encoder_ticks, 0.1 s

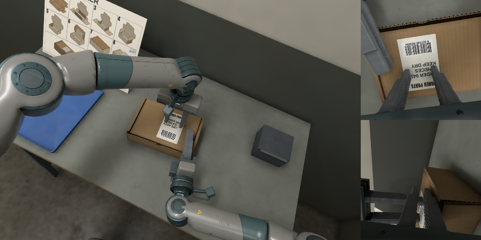R joints 59 50 -100 128 -31 -81 11, 638 -214 92, 99 4 -14, -14 -1 -99, 13. L joints 98 -13 -116 52 -67 73 53, 679 -151 87, 1 0 -100, 12 99 0, 44. Torso joints 668. Camera 266 -156 806, 51 -2 -86, 20 -97 14
2716,2612,912,3510,1692,1126,2172,13,3165,1904,730,2639,1290,2882,2649,44,668

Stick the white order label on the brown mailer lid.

2718,2612,912,3506,1703,1132,2172,14,3171,1916,729,2683,1291,2875,2675,44,667
